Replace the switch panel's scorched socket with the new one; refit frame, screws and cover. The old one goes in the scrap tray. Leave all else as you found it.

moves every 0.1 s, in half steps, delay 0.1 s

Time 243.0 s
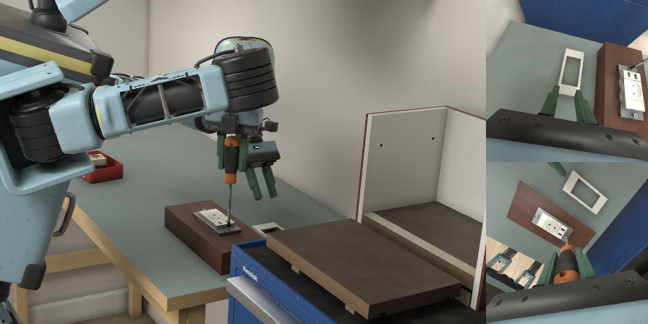C517 R499627658500600499593500463033e501562582 L521656696531577444412500452030e433615758

R501506498500622500500
R501506498500622500500
R501506498500624500500e492476501
R498506499500624500500
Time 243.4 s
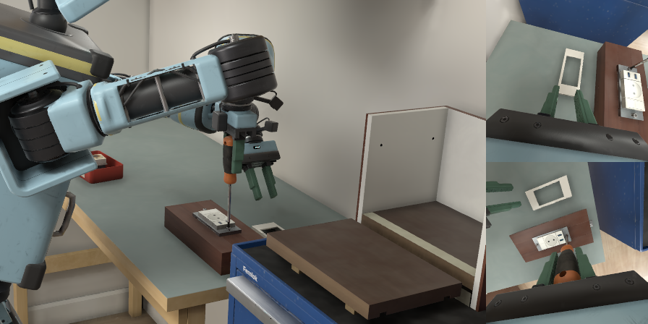C517 R499627658499600499529500404033e500558582 L521656696531577444412500452030e433615758

R498506499500622500500
R498506499500608500500
R500506500500592500500
R500506500500560500500
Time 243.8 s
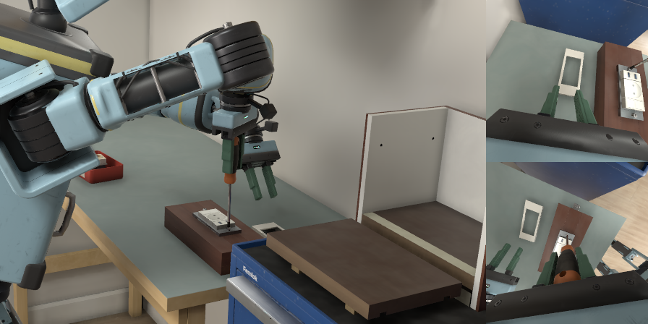C517 R499627657499600500446500416033e498553583 L521656696531577444412500452030e433615758

R500506500500526500500
hold
hold
R500498500500470500500e500498497
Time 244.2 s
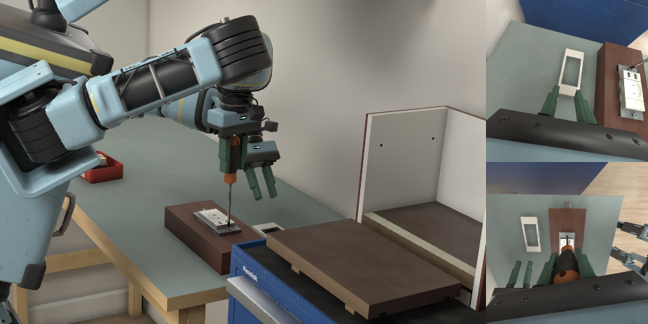C517 R499627657499600500426500432033e498551583 L521656696531577444412500452030e433615758

R500492500500434500500
R502492501500408500500
R502496501500390500500
R500500503500382500500
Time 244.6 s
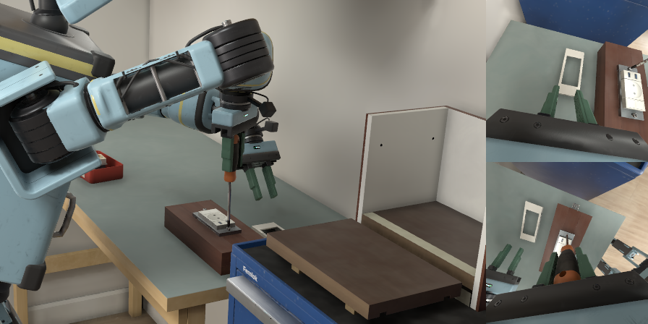C517 R499626657499600500452500412033e498553583 L521656696531577444412500452030e433616758

R499500502500380500500e508522497
R499500502500380500500
R499500502502380501500
R499502502499382502500e506518502
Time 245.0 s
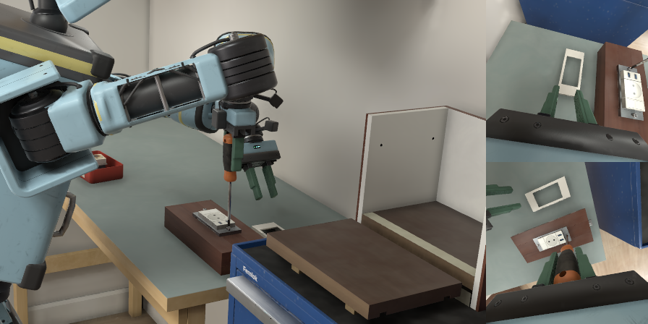C517 R499626658500600499547499412033e500558582 L521656696531577444412500452030e433615758

R499500502500380500500
R496498502500380500500
R497500500500380500500
R498500499500380500500e504514498
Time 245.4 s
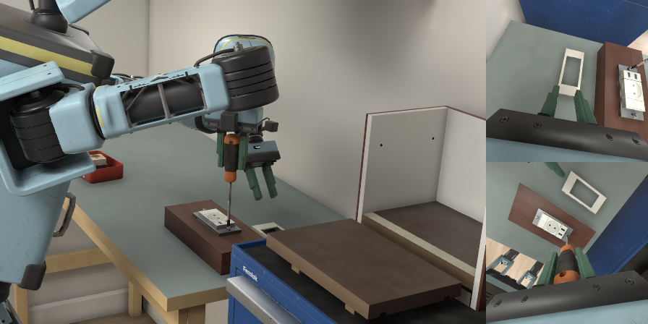C517 R499626658500600499598500481033e502563582 L521656696531577444412500452030e433616758

R498500499500380500500
R498500499500380500500
R498500499499380502500e503514497
R500500497499380502500
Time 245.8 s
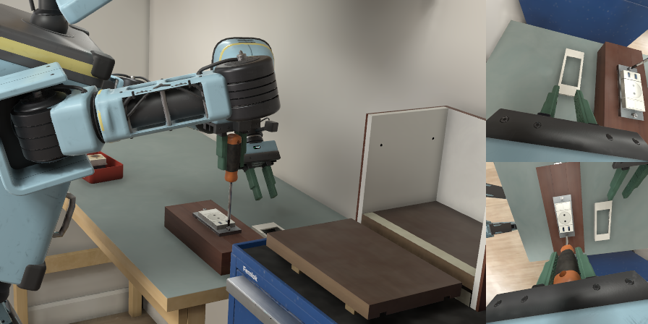C517 R499626658501600500583499556033e503567581 L521656696531577444412500453030e433616758

R500500497500382500500
R500502497500384500500
R501498498500384500500e503508497
R501500498500386500500
